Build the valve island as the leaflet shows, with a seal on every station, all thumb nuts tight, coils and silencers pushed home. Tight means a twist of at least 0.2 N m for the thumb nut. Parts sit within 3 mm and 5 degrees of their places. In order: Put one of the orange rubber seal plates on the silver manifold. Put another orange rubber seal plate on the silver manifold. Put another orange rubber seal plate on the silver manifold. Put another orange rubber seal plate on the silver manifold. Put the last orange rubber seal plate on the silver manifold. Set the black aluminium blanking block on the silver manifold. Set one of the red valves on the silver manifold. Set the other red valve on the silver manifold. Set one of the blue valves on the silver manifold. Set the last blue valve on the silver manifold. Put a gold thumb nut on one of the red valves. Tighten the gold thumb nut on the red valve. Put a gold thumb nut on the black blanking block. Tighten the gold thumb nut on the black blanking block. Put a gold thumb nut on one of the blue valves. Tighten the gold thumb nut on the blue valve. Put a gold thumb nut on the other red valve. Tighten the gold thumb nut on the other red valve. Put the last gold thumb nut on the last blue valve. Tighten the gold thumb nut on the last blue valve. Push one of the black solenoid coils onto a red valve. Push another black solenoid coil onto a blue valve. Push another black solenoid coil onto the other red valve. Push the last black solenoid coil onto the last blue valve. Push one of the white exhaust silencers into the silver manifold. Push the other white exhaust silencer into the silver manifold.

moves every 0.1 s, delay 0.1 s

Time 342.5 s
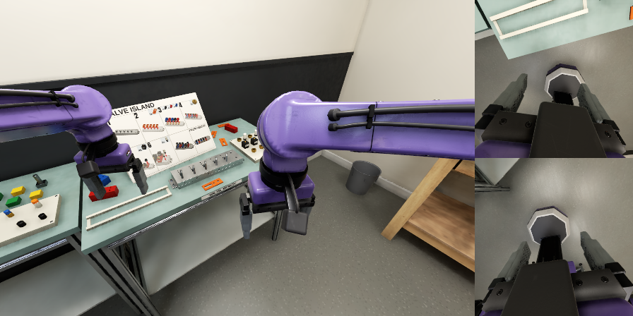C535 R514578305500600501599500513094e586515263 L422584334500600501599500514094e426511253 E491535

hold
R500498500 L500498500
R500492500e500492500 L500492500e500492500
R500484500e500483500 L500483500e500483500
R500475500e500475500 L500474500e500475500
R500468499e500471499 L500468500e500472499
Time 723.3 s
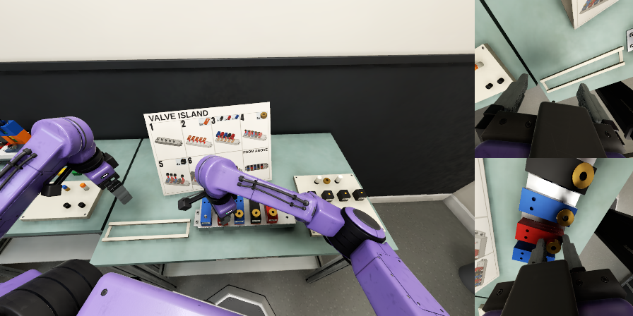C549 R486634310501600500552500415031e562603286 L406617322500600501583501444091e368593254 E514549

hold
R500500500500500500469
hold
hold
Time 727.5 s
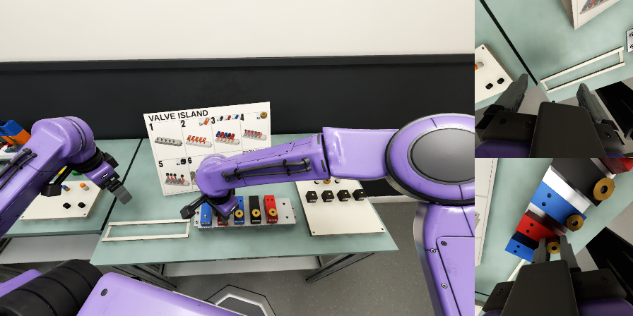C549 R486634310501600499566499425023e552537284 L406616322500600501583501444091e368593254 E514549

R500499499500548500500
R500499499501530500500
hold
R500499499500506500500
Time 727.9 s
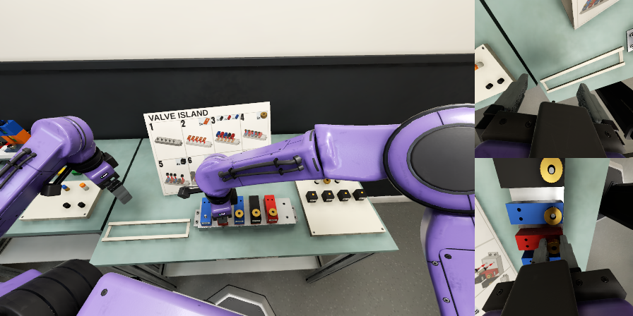C549 R486634309500600499512499401023e547531279 L406616322500600501583501444091e368592254 E514549

hold
hold
hold
R500499499500500500514
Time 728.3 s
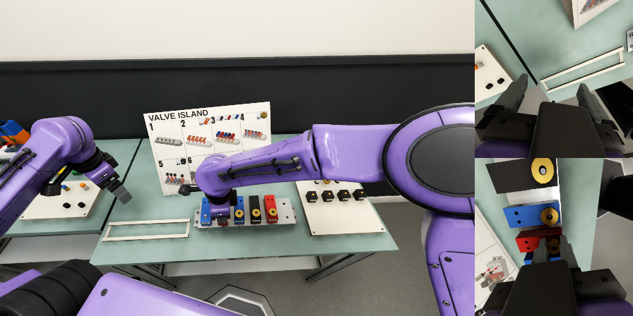C549 R486634309500600499508499400023e546531279 L406616322500600501583501444091e368592254 E514549

R500499499500500500508
hold
hold
R500500500500492500500
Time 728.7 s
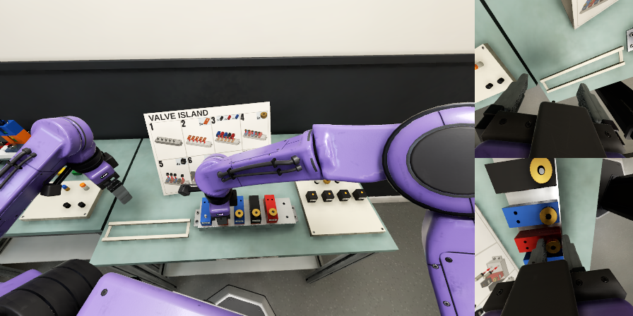C549 R486634309500600499508499400031e546531279 L406616322500600501583501444091e368593254 E514549

R500500500500480500500e508507507
R500499500500464500500
R501499500500448500500e519519514
R501499500500438500500
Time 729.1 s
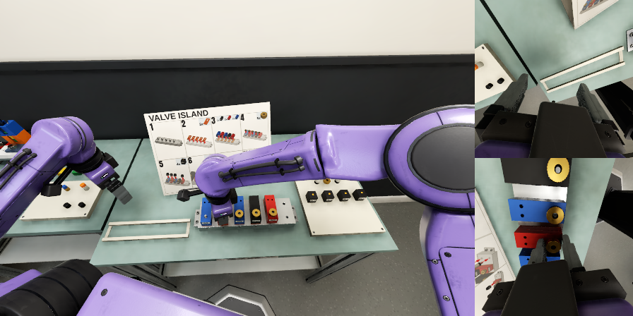C549 R486634310501600499540499408031e550534282 L406616322500600501583501444091e368593254 E514549

R501500500500432500500e523526516
R501500500500430500500
R500500500500430500500e520529515
R500500501501430500500
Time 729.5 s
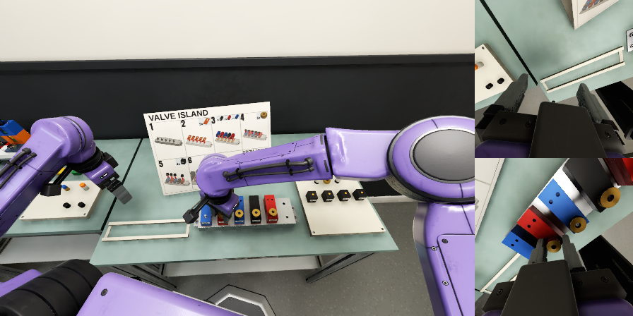C549 R486633310501600500592499462031e556542286 L406616322500600501583501444091e368593254 E514549

R500500500500430500500e516530512
R500500500500429500500
R500500500500429500500e513530509
R500501500500430500500
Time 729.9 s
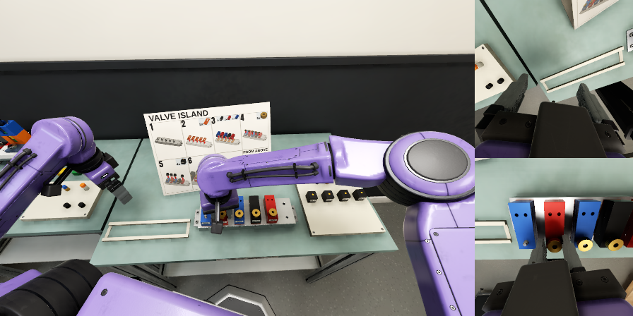C549 R485634311500600501592499539031e561551290 L406617322500600501583501444091e368593254 E514549

R501501500500430500500e511530507
R501500500500430500500
R500500500500429500500e509530505
R500500500500429500500
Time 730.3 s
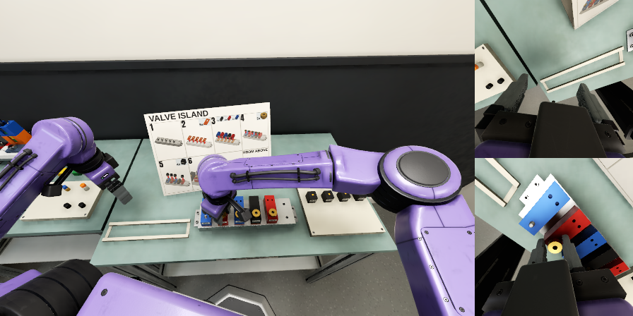C549 R484634311500600500538500593031e565561292 L406617322500600501583501444091e368593254 E514549

R500501500501429500500e506530503
R500501500501430500500e505529501
R500501499500430500500
R500500500500430500500e503528500
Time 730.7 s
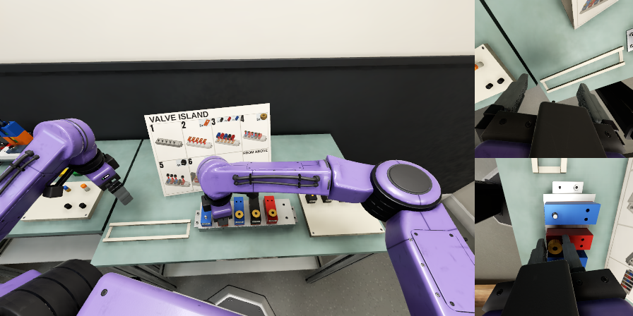C549 R483634310499600500461499592031e566570293 L406617322500600501583501444091e368593254 E514549

R500499500500429500500
R500500500500429500500e501528499
R500500500500429500500
R500500500500430500500e500527497
